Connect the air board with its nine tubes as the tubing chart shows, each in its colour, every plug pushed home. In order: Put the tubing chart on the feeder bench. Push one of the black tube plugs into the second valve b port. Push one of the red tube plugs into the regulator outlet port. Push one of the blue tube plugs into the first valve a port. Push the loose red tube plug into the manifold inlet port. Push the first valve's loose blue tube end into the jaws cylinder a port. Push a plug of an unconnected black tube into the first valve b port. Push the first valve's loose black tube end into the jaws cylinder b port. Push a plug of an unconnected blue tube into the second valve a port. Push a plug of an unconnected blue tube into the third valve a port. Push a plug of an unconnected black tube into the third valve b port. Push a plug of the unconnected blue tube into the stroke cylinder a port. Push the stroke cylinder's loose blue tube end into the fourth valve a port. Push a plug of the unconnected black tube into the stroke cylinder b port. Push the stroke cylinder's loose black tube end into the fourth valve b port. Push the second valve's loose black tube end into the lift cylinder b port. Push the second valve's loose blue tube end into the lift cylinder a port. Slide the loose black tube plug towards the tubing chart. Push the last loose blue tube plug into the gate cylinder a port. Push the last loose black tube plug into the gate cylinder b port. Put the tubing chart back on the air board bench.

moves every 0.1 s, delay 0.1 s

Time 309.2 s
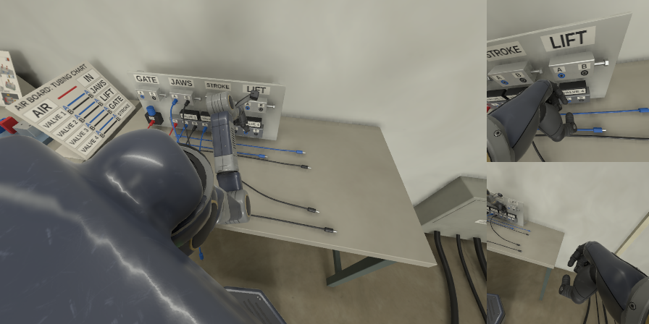C550 R644559193472590535531474592010t517529606i518564608m506544574r490540566l479539559e594568140 L507625401541591503510499400010t518471606i518435608m506457574r490459566l479460559e494622309 E550550

L517532493501518502500
L514540495501517502500
L511544496501515502500
L508539497501512501500
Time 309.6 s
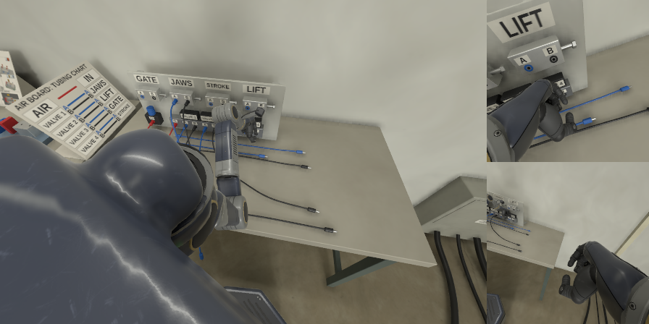C550 R644559193472590535531474592010t517529606i518564608m506544574r490540566l479539559e594568140 L516639397537593493482500402010t518471606i518435608m506457574r490459566l479460559e492624305 E550550

L505530498501509501500
L502516499
L500504500500501500500
hold
